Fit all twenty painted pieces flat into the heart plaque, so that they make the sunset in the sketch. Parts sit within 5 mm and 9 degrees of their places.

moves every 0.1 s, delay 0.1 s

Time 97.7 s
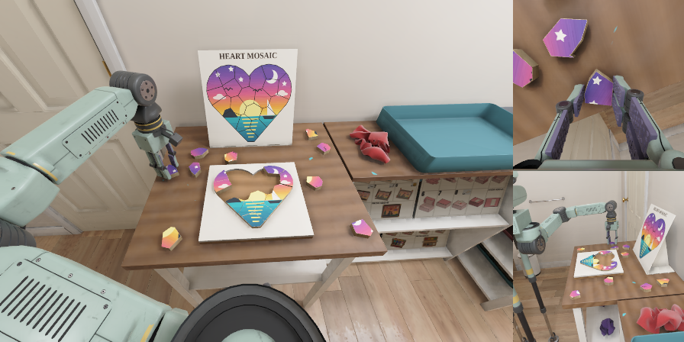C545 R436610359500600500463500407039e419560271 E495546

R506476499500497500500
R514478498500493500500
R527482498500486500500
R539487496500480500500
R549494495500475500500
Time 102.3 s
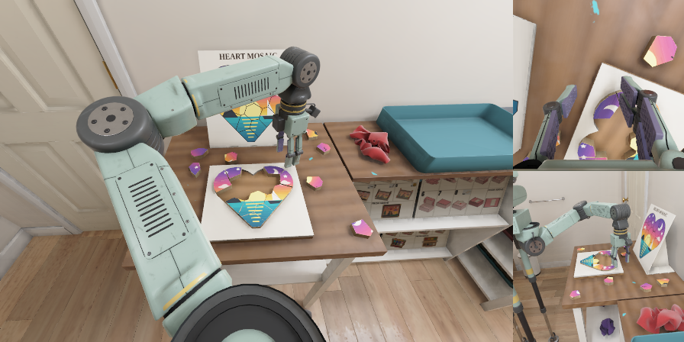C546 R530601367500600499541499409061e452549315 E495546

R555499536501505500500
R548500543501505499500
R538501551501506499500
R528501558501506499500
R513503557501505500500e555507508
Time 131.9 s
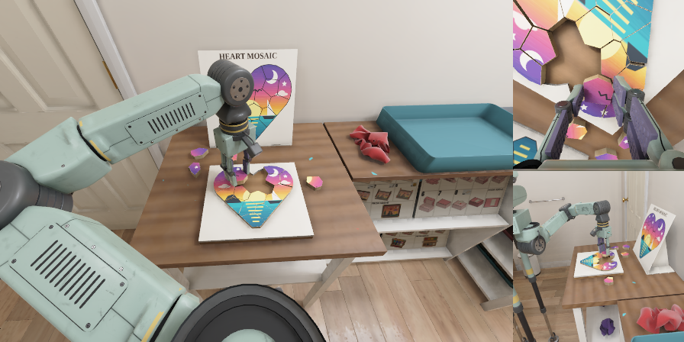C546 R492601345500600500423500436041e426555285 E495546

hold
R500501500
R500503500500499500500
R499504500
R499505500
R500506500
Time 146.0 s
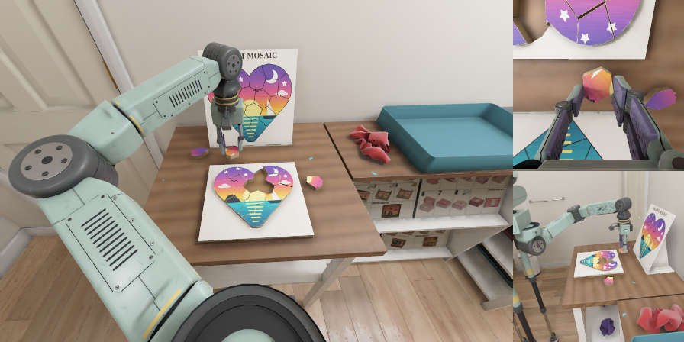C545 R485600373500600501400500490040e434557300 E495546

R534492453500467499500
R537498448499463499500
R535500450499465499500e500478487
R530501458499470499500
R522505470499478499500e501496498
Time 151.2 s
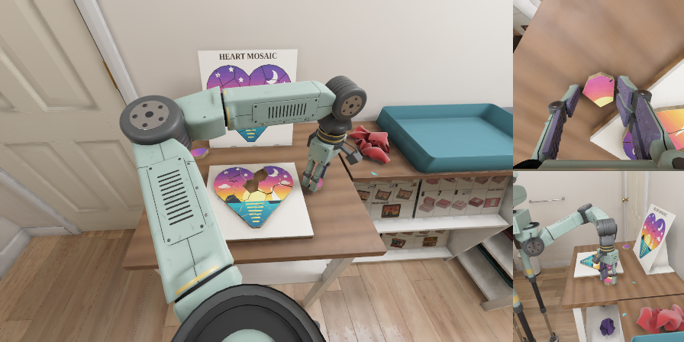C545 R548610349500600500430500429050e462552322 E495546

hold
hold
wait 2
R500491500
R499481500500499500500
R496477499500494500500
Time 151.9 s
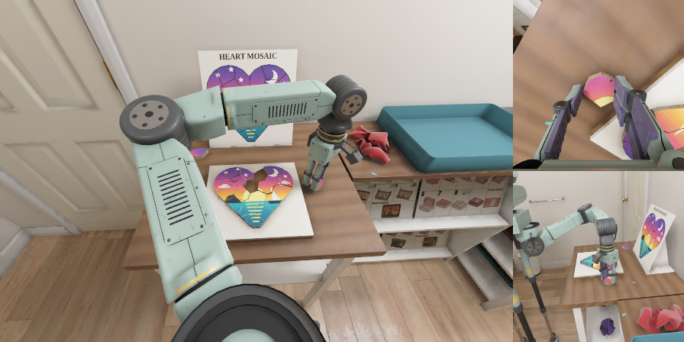C546 R548609349500600500430500429044e462551322 E495546

R491478499500488500500
R483481498500478500500
R475486496500467500500e480494485
R470492494500459500500e475502484
R465498495500453500500
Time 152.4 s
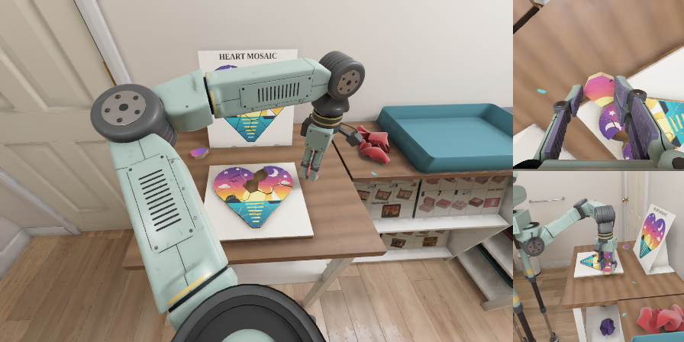C545 R541598348500600500457500410044e457546316 E495546

R464500495500451500500e472499477
R463500494499450500500e473502477
R464500494499451500500e475497474
R463500494500450501500e476499473
R463500494500451501500e477503474
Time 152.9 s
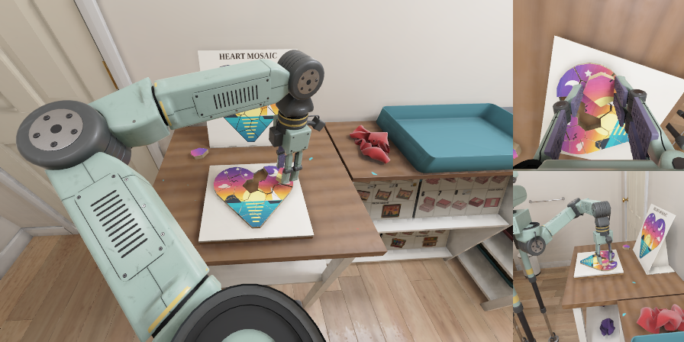C546 R522597345501600500545500411044e442545303 E495546

R464501495500451500500e479498471
R468500495500456500500e483497473
R472500495499462501500e485506481
R481505497499473500500e489508488
R489510499500484500500e493503491
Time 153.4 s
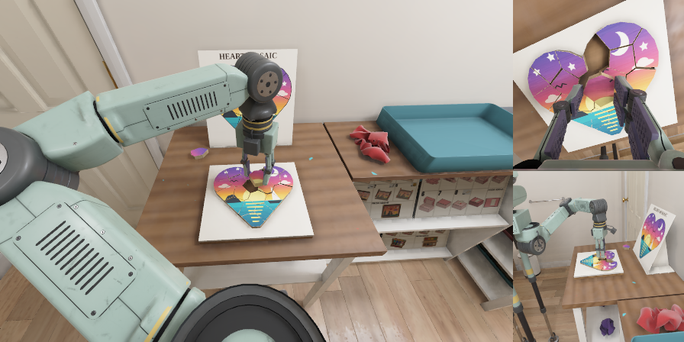C545 R503597342500600500597500475044e431546289 E495546

R495510499500493501500e497502496
R498508499500498501500
hold
R500501500
hold
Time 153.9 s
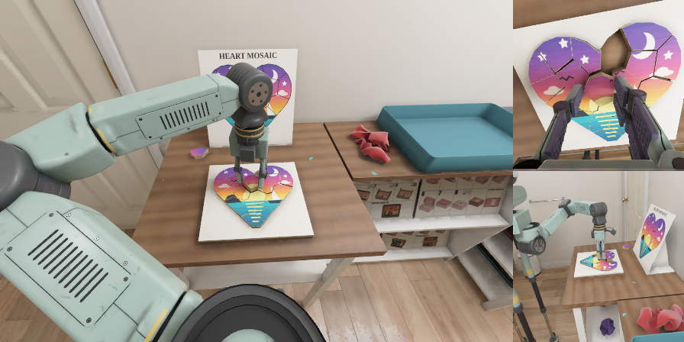C546 R500601341500600500600500490044e429548287 E495546

hold
R500501501
R500502502
R500504502
R500505501
R500506500
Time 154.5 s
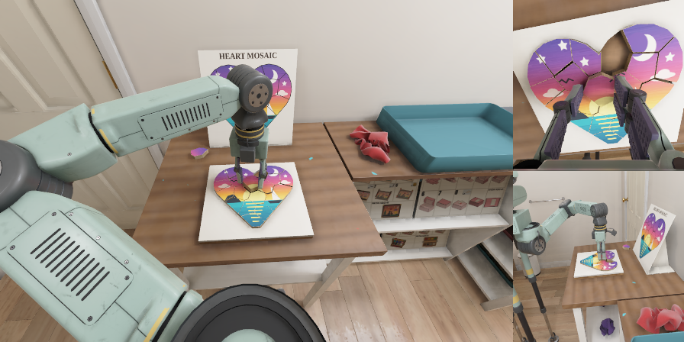C545 R500603342499600499600500490044e429548287 E495546

R500506500
R500505500
R500503500
hold
hold
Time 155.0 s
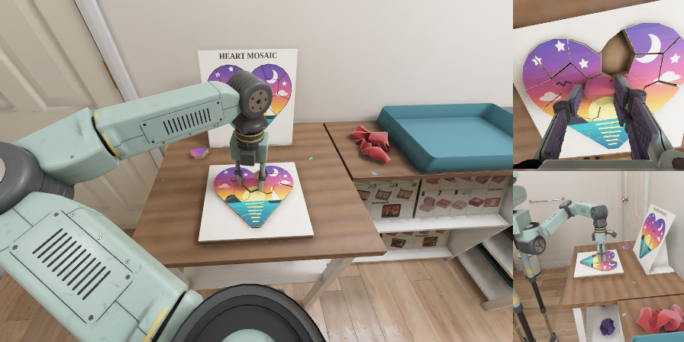C545 R500605342500600500600500490044e428549287 E495546

R500500499500500500514
R500500499500500500505
R500500500
hold
R500499500
R500493500
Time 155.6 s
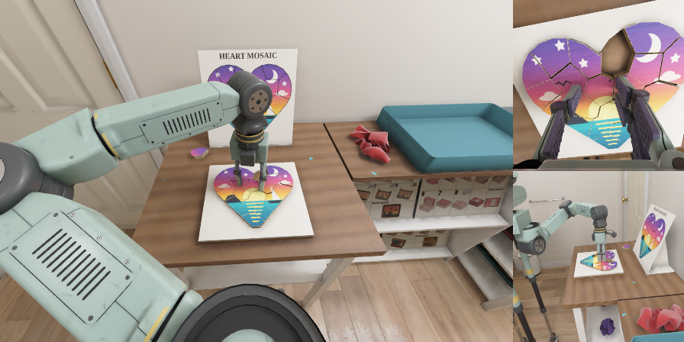C545 R500605341500600500600500490049e428549287 E495546

R499486501500501500500
R495488504500503500500
R490494509500505500500
R481498517500510500500
R473500525500515500500
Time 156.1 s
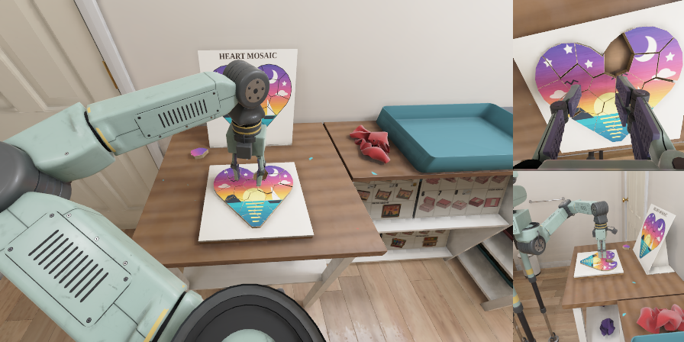C545 R498600343500600500599500486049e428548287 E495546

R465501531500519500500
R461500535500522500500
R460500535500523500500
R458500537501523500500
R458501537501523501500e504501508
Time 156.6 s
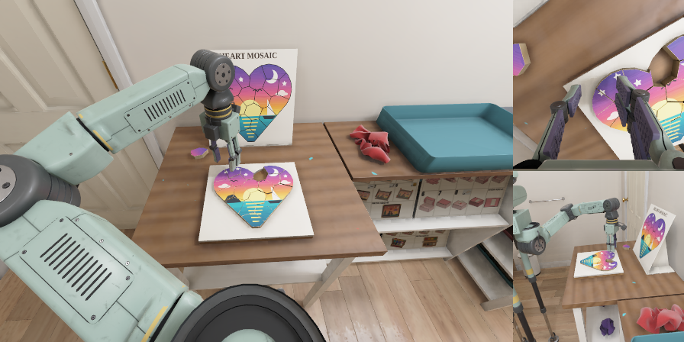C545 R479600360501600499588499452049e427556288 E495546

R459501536501523501500e507493509
R463502533501521501500
R468505529501517501500
R478510521501512501500
R486513513501508501500
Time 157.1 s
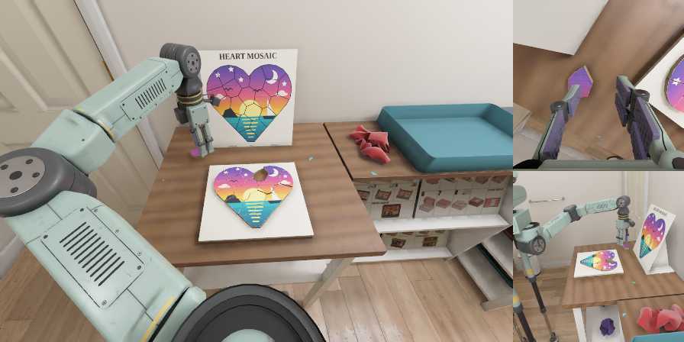C545 R458602378500600499563499422049e430557294 E495546

R494509506501504500500
hold
R500499501
hold
R500501501
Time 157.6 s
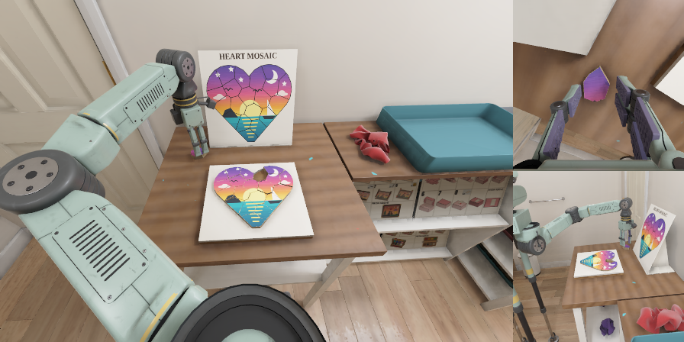C545 R454605381500600500557500418049e430559295 E495546

R500505502500501501500
R500509503500502500500
R500511502
R500510501
R500505500
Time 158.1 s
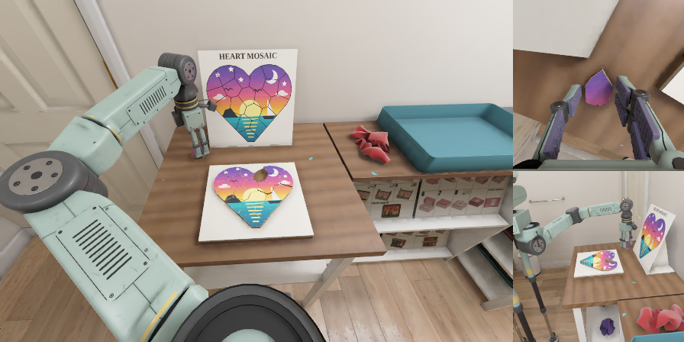C546 R454609382500600500555500417049e430561296 E495546

hold
R500500500500500500486
hold
hold
hold
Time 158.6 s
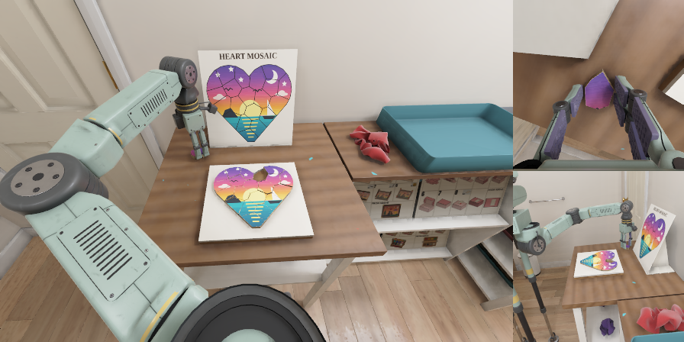C545 R454610382500600500555500417041e430562296 E495546

hold
hold
R500491500
R501481499
R505476497500498500500
R511477494500494501500
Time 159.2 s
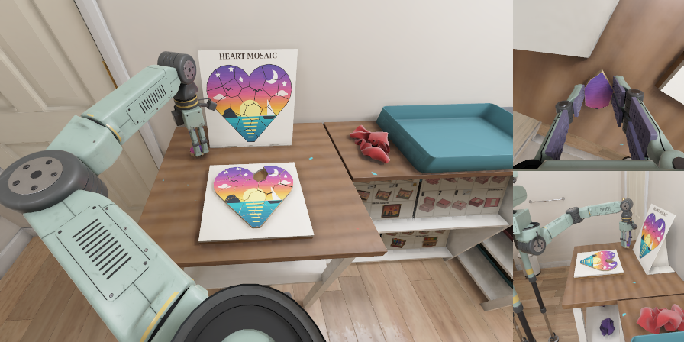C546 R455606382500600500555500417039e430560296 E495546

R522481488500489500500
R533486482500484500500
R541493477500480500500
R546498474499478500500
R547500473499477499500
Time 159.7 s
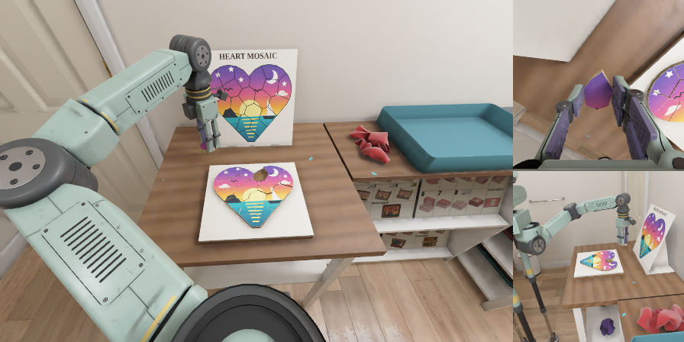C545 R469597374499600501574501432039e431553294 E495546

R548500473500477499500
R548500474500477499500
R547500474499477499500
R543500477499479499500
R537501480500482499500e509496509
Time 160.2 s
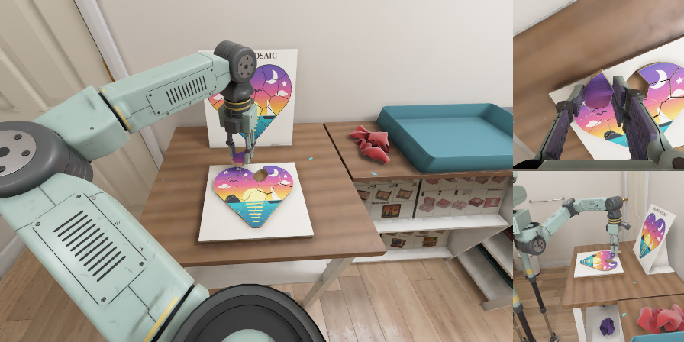C545 R495597360499600500595501470039e434546294 E495546

R526505485500487499500e504509511
R516509491499492500500e502511510
R507510497499496500500
R503508499
hold
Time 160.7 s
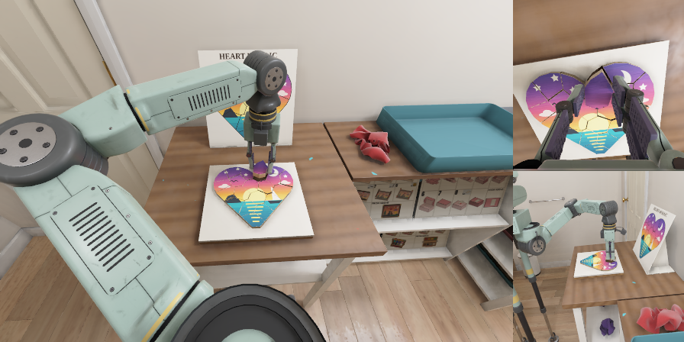C546 R507600353499600499600501491039e437547298 E495546

R500501500
hold
hold
R499502500
R499503500
R499504500
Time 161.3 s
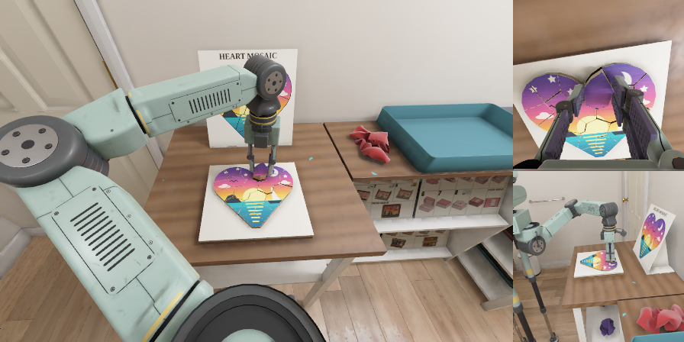C545 R507602353500600499600500491039e436548298 E495546

R500505500
R500506500
R500506500
R500505500
R500503500
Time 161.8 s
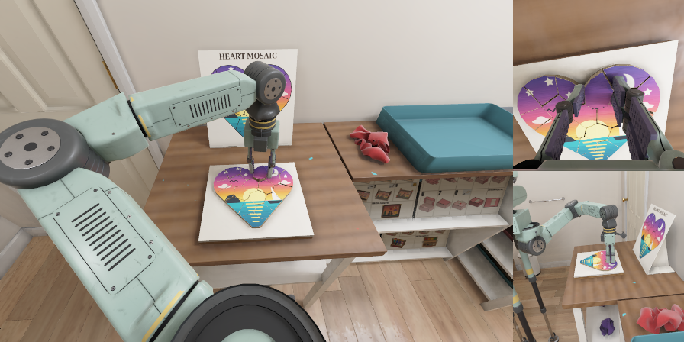C545 R507605353500600499600500491039e436549299 E495546

hold
hold
R500500500500500500514
R500500500500500500506
hold
hold
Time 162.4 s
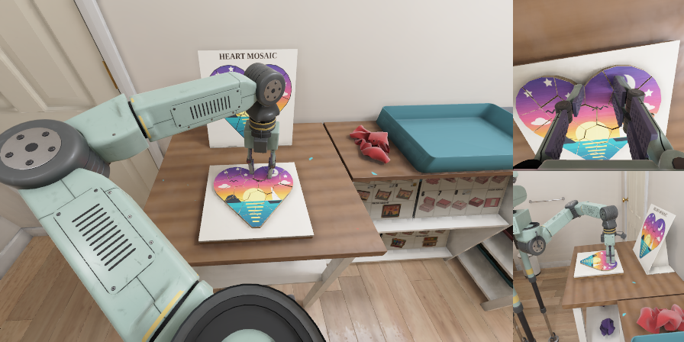C545 R507605353500600499600500491043e436549299 E495546

R500499500
R500493500
R500485500
R500482499
R499481497500500500540
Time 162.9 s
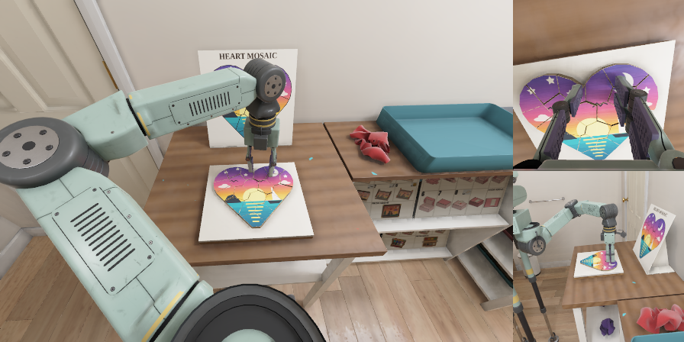C545 R507601353500600500600500491045e436547298 E495546

R497469493500500500540
R496456488500500500540
R494449483500500500540
R493453481500500500539
R494465484
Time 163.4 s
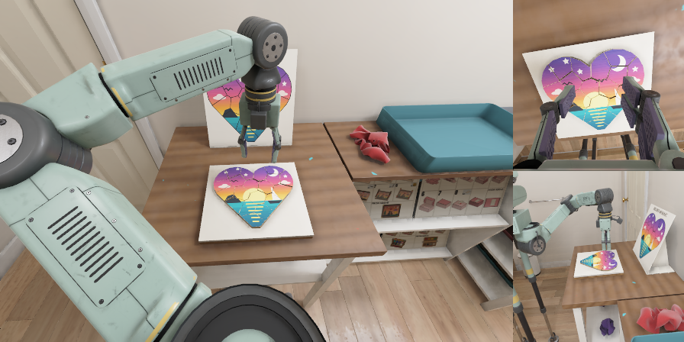C545 R506583348500600500600500491070e436539293 E495546

R496479490
R498490495
hold
hold
hold
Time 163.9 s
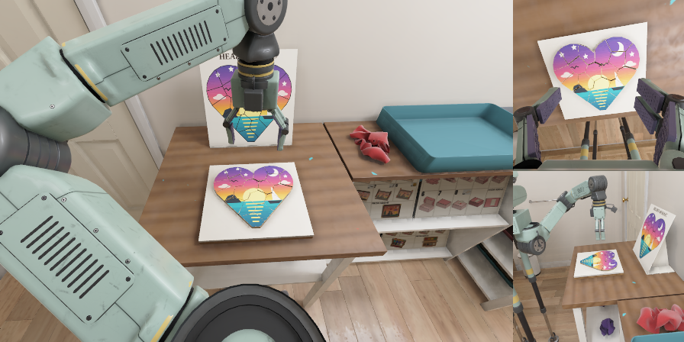C545 R504572343500600500600500491100e436535288 E495546

hold
hold
hold
hold
hold
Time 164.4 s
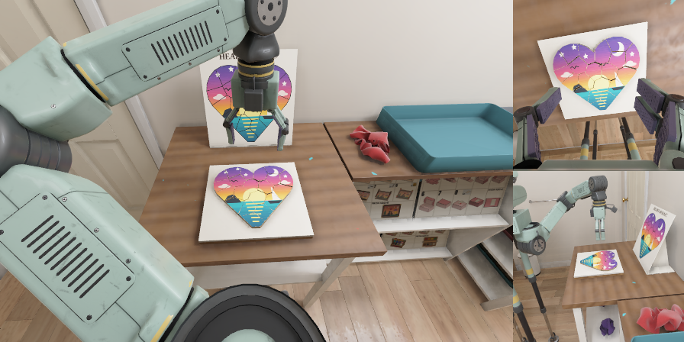C545 R504572343500600500600500491100e436535288 E495546

hold
hold
hold
hold
hold
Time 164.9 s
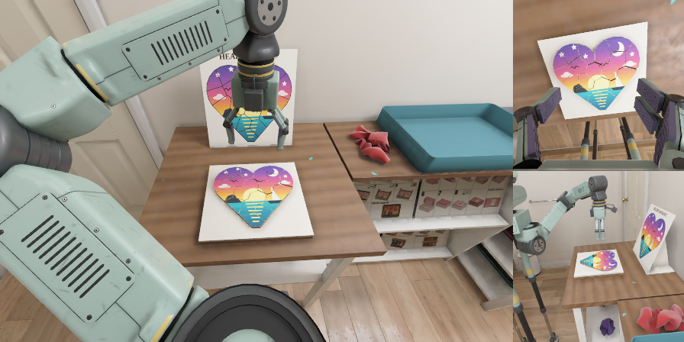C545 R504572343500600500600500491100e436535288 E495546

done
